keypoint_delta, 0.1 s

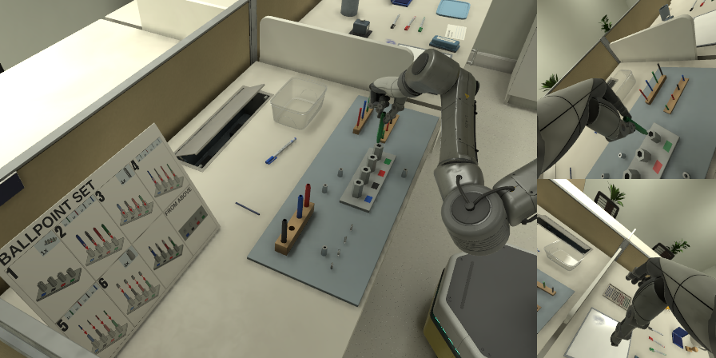R 478 447 1379, 0 100 0, -89 0 46, 104, tips 9 -10 133, 25 112 135, 7 113 135, -11 113 131. L 301 699 975, -3 100 6, 54 7 -84, 0, tips 17 -39 134, 17 -61 136, 7 -49 67, -11 -46 60. Base. Camera 865, 0 69 73, 100 -1 0

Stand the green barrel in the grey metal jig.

R500500500500500500500500500 L505515504501500498501501498t502482493i503518493m500500500r500501501 B500500500
